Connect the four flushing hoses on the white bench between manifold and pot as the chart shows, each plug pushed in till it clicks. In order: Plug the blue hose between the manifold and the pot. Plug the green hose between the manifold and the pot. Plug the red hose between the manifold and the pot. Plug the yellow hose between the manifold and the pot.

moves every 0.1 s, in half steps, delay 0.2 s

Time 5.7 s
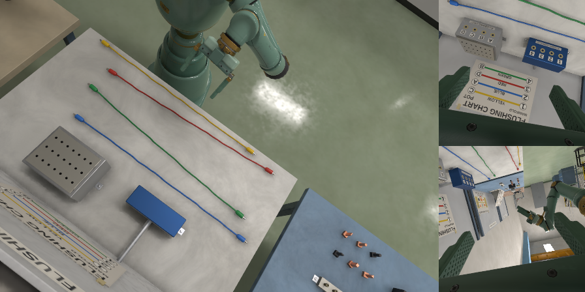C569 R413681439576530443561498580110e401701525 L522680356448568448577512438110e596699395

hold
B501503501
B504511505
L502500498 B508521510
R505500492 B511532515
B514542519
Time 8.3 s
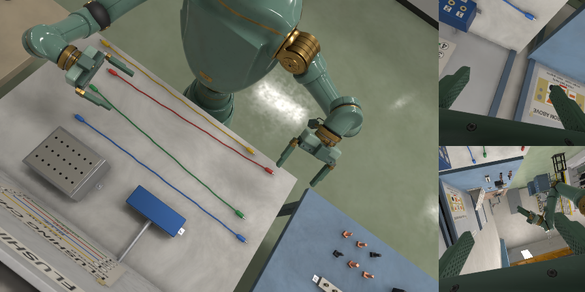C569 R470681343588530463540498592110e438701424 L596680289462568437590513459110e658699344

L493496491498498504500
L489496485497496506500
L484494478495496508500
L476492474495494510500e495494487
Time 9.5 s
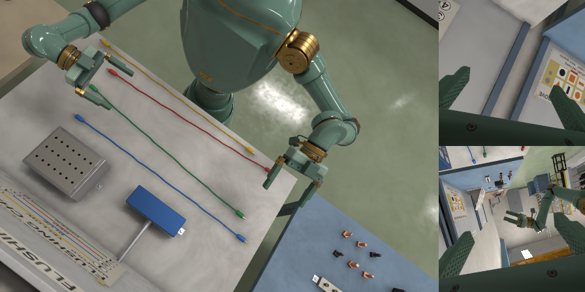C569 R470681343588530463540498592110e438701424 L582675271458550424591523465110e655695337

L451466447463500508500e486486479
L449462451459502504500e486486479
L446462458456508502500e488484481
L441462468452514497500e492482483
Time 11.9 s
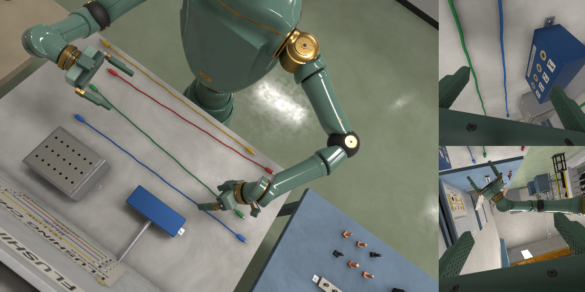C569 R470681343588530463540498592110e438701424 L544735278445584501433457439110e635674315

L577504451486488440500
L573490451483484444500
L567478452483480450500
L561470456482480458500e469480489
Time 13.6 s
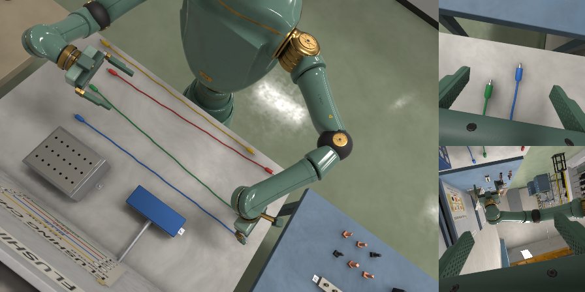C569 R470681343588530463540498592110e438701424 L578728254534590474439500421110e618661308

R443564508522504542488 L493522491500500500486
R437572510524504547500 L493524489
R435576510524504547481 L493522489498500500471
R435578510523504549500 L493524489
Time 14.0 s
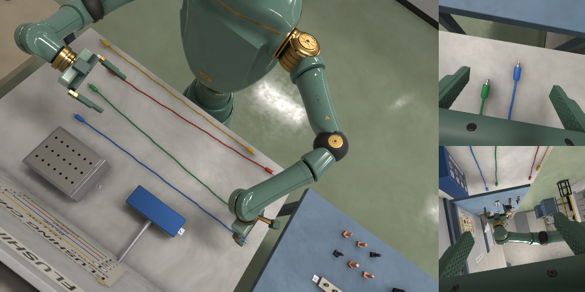C569 R461691345578553466542496591102e433693426 L577731253534590474439501421110e615663307

R435580512523504549484 L493524491500500502485
R435578512524504547500 L493524491
R437578512524504547485 L493524491500500500485
R439578510523504549500e504490484 L495524491
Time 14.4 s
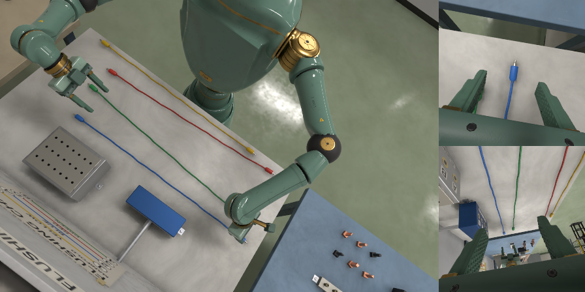C569 R448707347555580476545495589067e430685428 L576737251534590474439500421066e612666307

R441578510523504549486 L493524491498500500487
R445576511524504547500 L495526493
R449574509524504547500 L495526493
R455570508524504547500 L497526494
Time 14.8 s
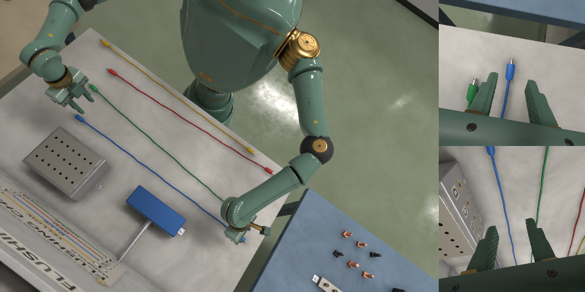C569 R435724349525596491549496587038e430682425 L574742249534590474439500420038e608669306

R463568508524504547500e514488463 L497526494
R469566509523502549500e516480457 L496526496
R473558507524502547500e525488452 L496524498
R483544504518502538500e527492454 L498520500
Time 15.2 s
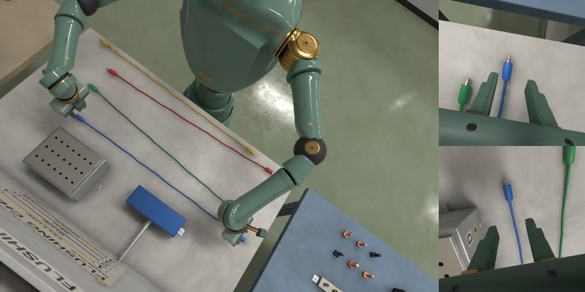C569 R425739351492599508552497585038e432681419 L573748247535590474440500420038e605673307

R492530503513502527500e522492464 L500516500
R498514502507502515500
R500504502
hold
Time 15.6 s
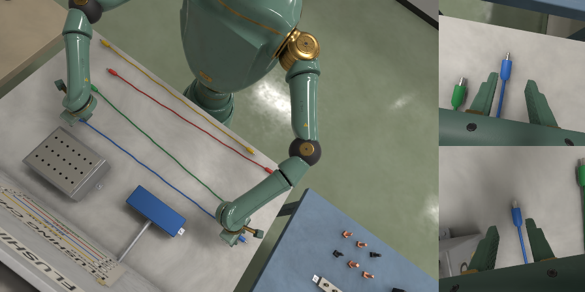C569 R420749353466591522554500584038e437679410 L573753246534590474440500420038e603676307

hold
hold
hold
hold
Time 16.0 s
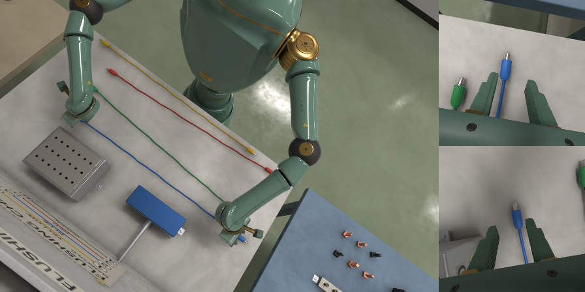C569 R420750353464590523554500584038e437679409 L573753246534590474439500420038e603676307

R504500500 L502498502
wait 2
R500498502
hold
R500504504 L504504500
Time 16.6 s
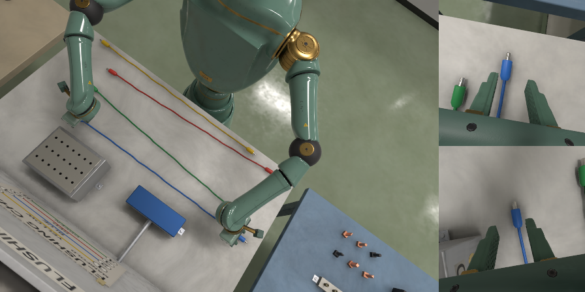C569 R420750353464590523554500584038e438679409 L573753247534590474439500420038e603676307

R499516506e502500498 L510512501500496500500
R497530508500502500500e504506498 L514522499502492500500
R495540510500504502500 L516530500502492502500
R493548513 L516534498500494502500
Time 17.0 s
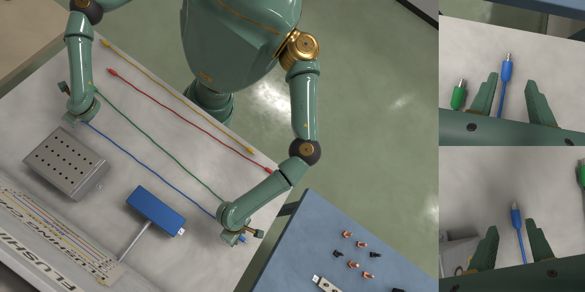C569 R420751353464590523554500584038e438679409 L574754247535590474440500420038e603676307

R491546511e504518500 L519534496498496500500
R491540509e504512498 L512532497500498500500
R493532507 L510526497
R495520506 L504516498
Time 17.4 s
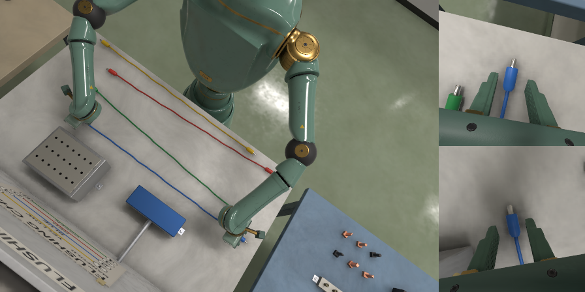C569 R419761356464590524556500583038e439683409 L577761246535590476444500417038e602681308

L502506500
hold
hold
R500500500500502500462 L500502502500500500462
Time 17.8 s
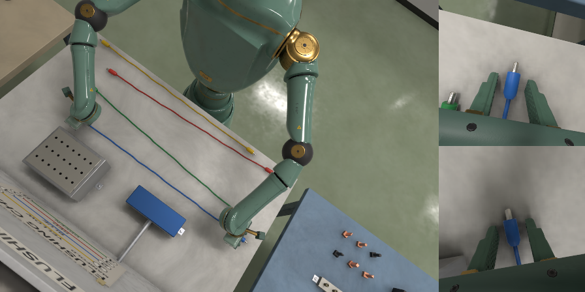C569 R418765357464590524556500583038e439685409 L579764245535590476445500417038e601683308

hold
hold
L502502500
hold
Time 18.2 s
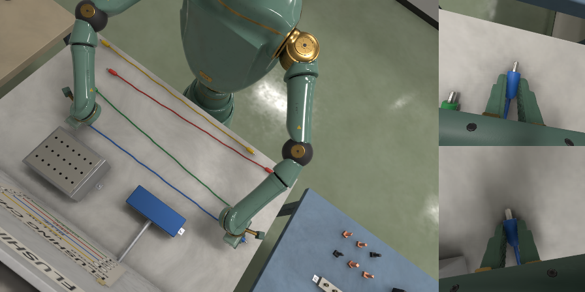C569 R418765357464590525556500583016e440685409 L578764245536590476444500417016e601683308

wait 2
R504478500500492500500 L499480506500508500500
R508456499500482500500 L495458512500516500500
R517440494498468500500 L484442521500530500500
R525442488500458498500 L469442531500544500500
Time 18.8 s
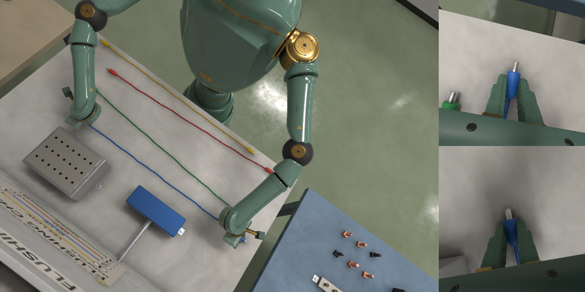C569 R418764356463590524555500584016e439684409 L578763246535590476443500418015e602682308

R532446481500452500500 L454448538500550500500
R539452476500452500500 L444454543502550500500
R543460468500450500500 L433460548502548498500
R548466465502450500500 L425466551502550498500
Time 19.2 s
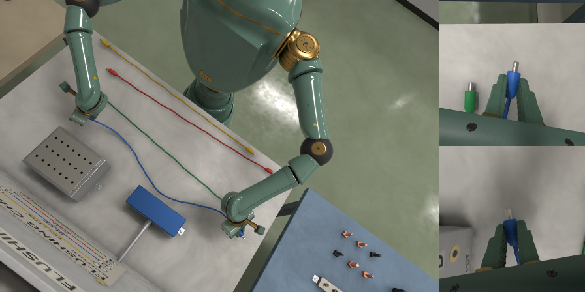C569 R423752354459590512529501596016e434675413 L572752251526590466422499437015e612673307

R552472461500450500500 L416474554500550500500
R554478459500452498500 L412480554500550500500
R554486457500452498500 L410486555500550500500
R553492455500450500500 L410492553502550500500
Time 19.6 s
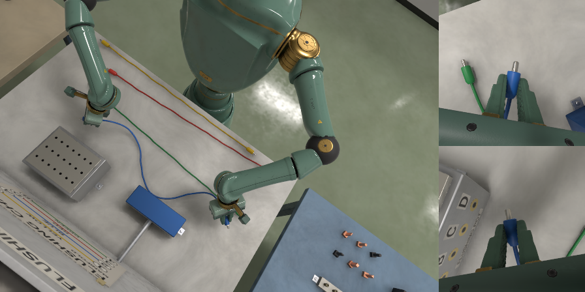C569 R432745346457590497493500600016e434669412 L557744261513590459405500469016e612668307

R551498455500450500500 L413500552502550500500
R548504457498450500500 L415506548500550500500e466514499
R544512458498452500500e509520489 L419512542500550502500e468518499
R538518460500452500500 L424518537500550502500
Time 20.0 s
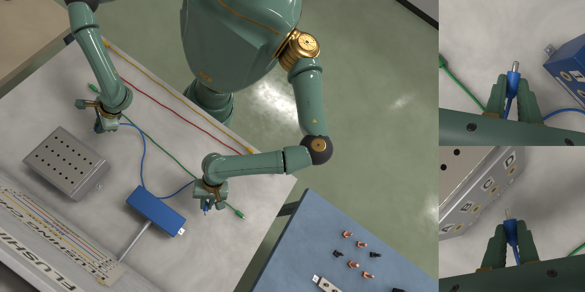C569 R443743337461590483459500591016e437668408 L538743272498590457400501505016e606667306

R530526461500450500500 L433526530500550500500
R524530464498452498500 L444530521500548500500
R513536473498464498500 L461536510502536500500
R504534480498480500500 L474534501500522502500
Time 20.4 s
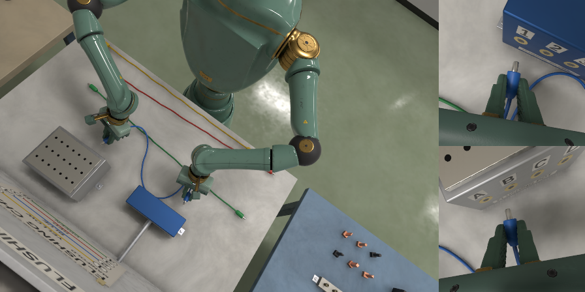C569 R451747328470591470429499571016e439672406 L522747280483590460409501540016e599671306

R499522488500492500500 L486522497
R500508496500498500500
L502500500500500500500
L502498502
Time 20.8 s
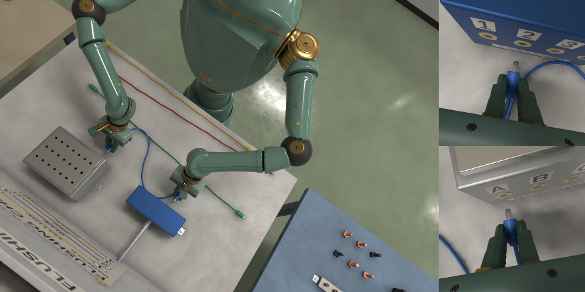C569 R453754323476591465418500557016e440677405 L516753281475590464418500557016e595675307

hold
hold
hold
R500496500
hold
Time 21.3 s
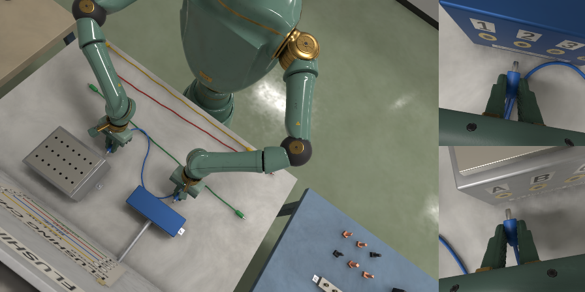C569 R453754323476591465418500557016e440677405 L516753281475590464418500557016e595675307

hold
hold
R496500496 L492496495500498500500
R495500489 L485494490500496500500
R493500487 L483494486
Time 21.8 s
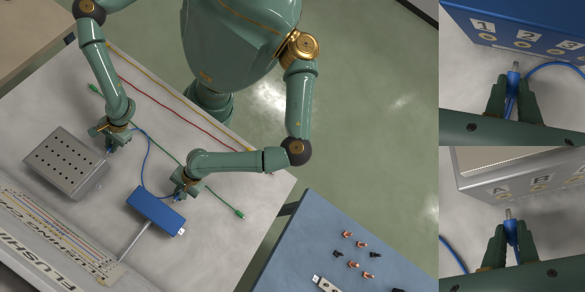C569 R452754323476591465418500557016e440677405 L516753281475590464418500557016e595675307

R493500487 L488498483
R493498489 L489498485
R495498489 L491498489
R493498489 L491498489
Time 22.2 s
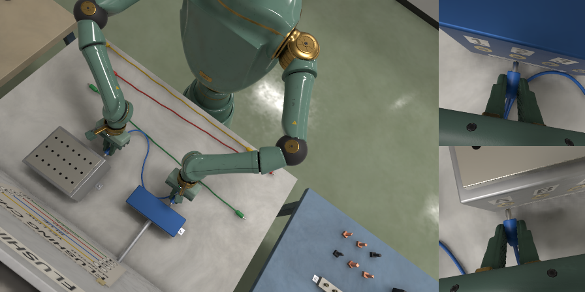C569 R451754320476591465418500557016e442677403 L513753277476590464417500555016e592675307

R491500487 L491500487
R489500485 L489500485
R486498481 L486500481
R486500479 L484500478
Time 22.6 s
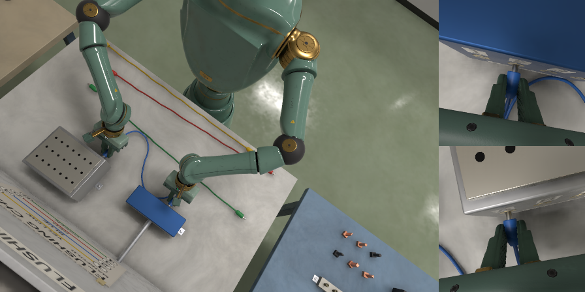C569 R450754318476591466418500557016e443678402 L511752276476590464417500555016e590675307

R486500479 L484500478
R486500481 L486500479
R488500483 L488500483
R498500498 L498500496
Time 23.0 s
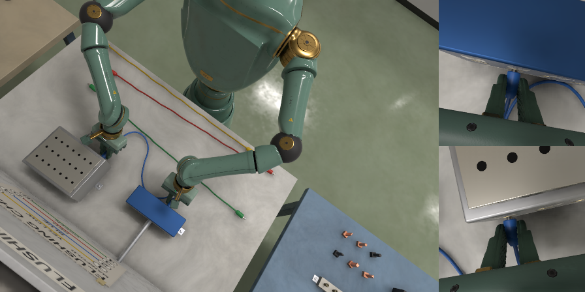C569 R449754317477591467418500557016e445678400 L510752274477591465416500555016e587676308

R503498506 L504500504
R505498509 L503500506
hold
R503498506
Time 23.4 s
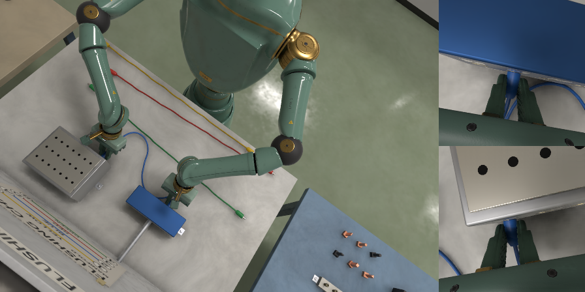C569 R448754316476591465418500557016e444678401 L510752274476590464417500555016e588675307

hold
R502498502500500500500 B500500500
hold
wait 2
R502498502500500500523 L504500504500500500523
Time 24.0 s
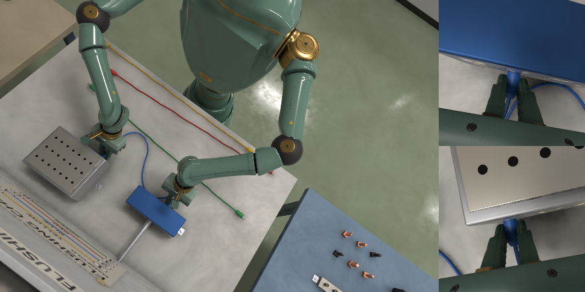C569 R448754316476590465418501557016e444678401 L510752274476590463417500555016e589675307

hold
L502498502
R500498502
R500498502 L500498502
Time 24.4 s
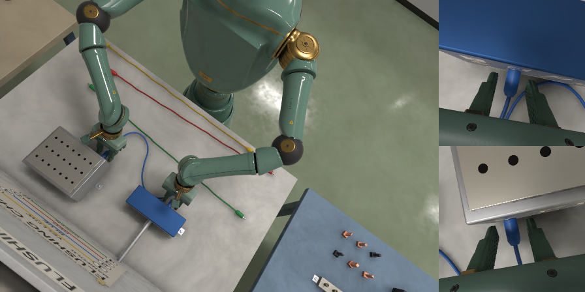C569 R448754317476590465418501557039e444678401 L510753274476590463417500555039e589675307

R503482514500504500500 L512482505500496500500
R505462531500510500500 L525462511500492500500
R499454548500524500500 L539454510500478500500
R492460562502540500500 L552460507502464500500
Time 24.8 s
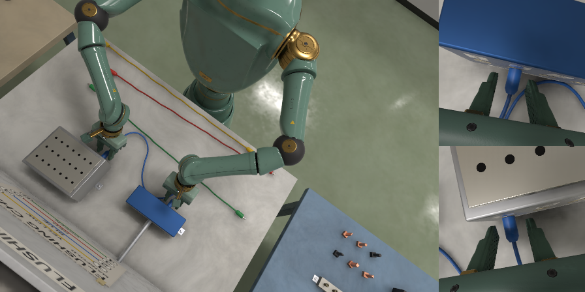C569 R449752318476590465419501558039e443677402 L512750275477590463416500554039e590675307

R483470571502550498500 L562468500502456500500
R478476580500554498500 L575476497500454500500
R475482590500554500500 L583484494500452500500
R470488596502552500500 L589490493500452500500
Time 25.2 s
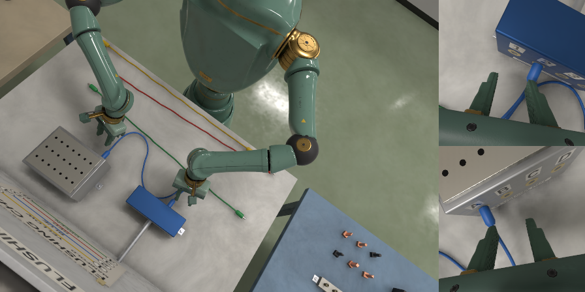C569 R447744331467591473439501579039e438670407 L523742275486590459405499531039e597669306

R468496599502552500500 L591496491502452500500
R466504603502554498500 L593502491502452500500
R464508601502554498500 L596508489500452498500
R464512599502554500500 L594512489500454498500
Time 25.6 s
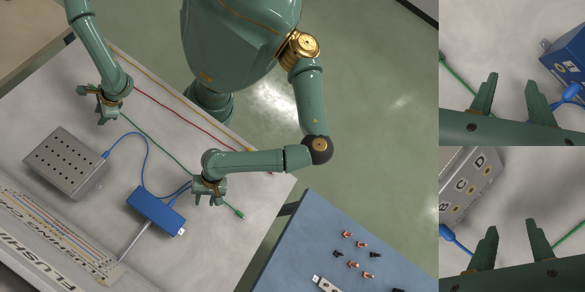C569 R441742351460591487472501596039e432666416 L541741274500590457400499498039e607666306

R467516595502552500500 L590518489500454500500
R471522592502552500500 L584522488500454500500
R474526584502554498500e485522549 L575526491500452500500
R475530572500554500500 L565528492502454500500
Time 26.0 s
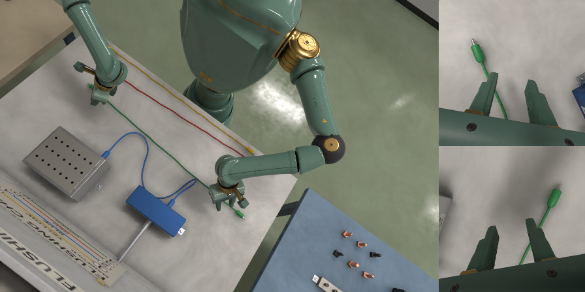C569 R434745371458591503509501600039e427666427 L560744271514590460406499465039e616667308

R480532558500552500500 L555532495502454500500
R487536547502550500500 L543536496500454500500
R493532531502542498500 L528530499500462500500
R496524516500532500500 L514524501500472500500
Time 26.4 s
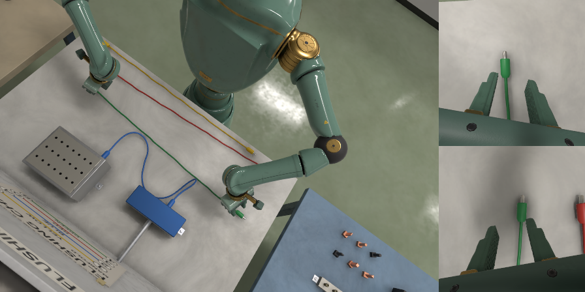C569 R430751385463591518545501589039e424671436 L573751270527591468424500435039e620670309

R499512506500520500500 L504514502500484500500
L502504500
hold
hold
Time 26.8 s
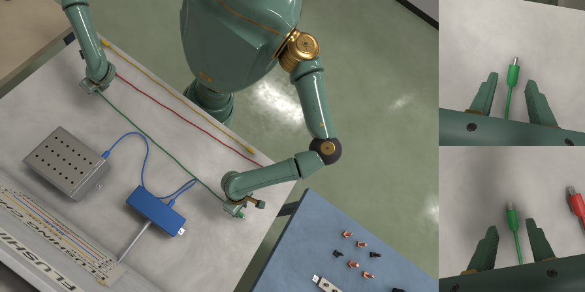C569 R429756388468591526563500578039e425675436 L576755270532591474437500423039e618673308

hold
hold
hold
L498498502
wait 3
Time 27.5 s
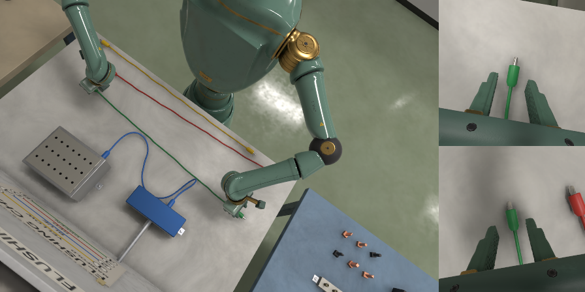C569 R429755388467591526563500578039e425675436 L576755270532591473436500423039e618673308

R498510504 L502510496500498498500
R493522507 L507522493500496498500
R489534509 L509532491500494500500
R489540509 L509536491
